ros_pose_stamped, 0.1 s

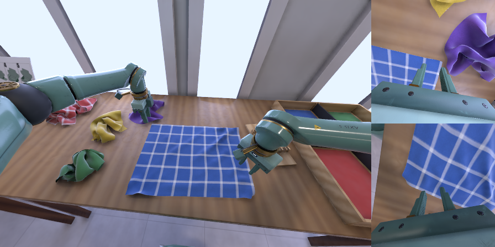R 421 -198 60, 1 0 -100, 79 62 1, 34. L 625 233 82, 0 0 -100, 100 0 0, 34. Base. Head 5 45. Camera 191 7 494, 70 6 -71, 9 -100 0
right_pose: {position: {x: 0.4209, y: -0.1983, z: 0.0598}, orientation: {x: 0.437, y: 0.900, z: 0.003, w: 0.006}}
right_gripper: {position: 0.0338}
left_pose: {position: {x: 0.6248, y: 0.2334, z: 0.0822}, orientation: {x: 0.707, y: 0.708, z: 0.000, w: 0.000}}
left_gripper: {position: 0.0340}
base: {forward: 0.0000, left: 0.0000, turn_left: 0.000}
head: {pan: 0.086, tilt: 0.787}

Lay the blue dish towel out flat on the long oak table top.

right_pose: {position: {x: 0.3826, y: -0.1918, z: 0.0456}, orientation: {x: 0.395, y: 0.919, z: 0.001, w: 0.001}}
left_pose: {position: {x: 0.6248, y: 0.2333, z: 0.0821}, orientation: {x: 0.706, y: 0.708, z: 0.000, w: 0.000}}
base: {forward: 0.0002, left: 0.0000, turn_left: 0.000}
head: {pan: 0.087, tilt: 0.788}
